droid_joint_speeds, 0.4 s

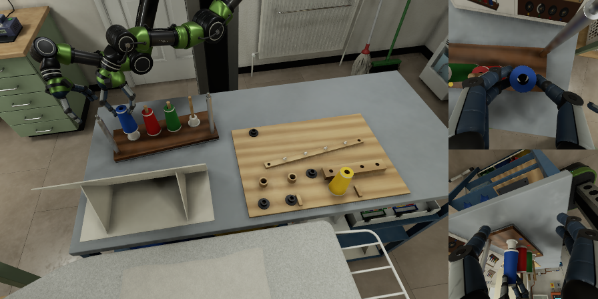R joints 70 20 103 46 -104 159, 346 -602 96, 14 39 -91, -94 33 0, 110, tips 0 -65 146, 12 62 147, -12 63 147. L joints -64 53 57 -2 -64 145, 466 -439 158, 43 3 -90, 0 -100 -3, 33, tips 0 25 145, 12 -24 146, -12 -25 147. Torso joints 597. Base. Camera 1207 -209 813, -59 10 -80, 21 98 -4

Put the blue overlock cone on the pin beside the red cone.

[0.00, 0.00, 0.00, 0.00, 0.00, 0.00, 0.13, 0.000, 0.000, 0.000, 0.000, 0.000, 0.000, 0.000, 0.000, 0.000, 0.00, -0.04, -0.08, 0.00, 0.12, 0.01, 0.86, 0.000, 0.000, 0.000, 0.000, 0.000, 0.000, 0.000, 0.000, 0.000, 0.000, 0.000, 0.000, 0.000]
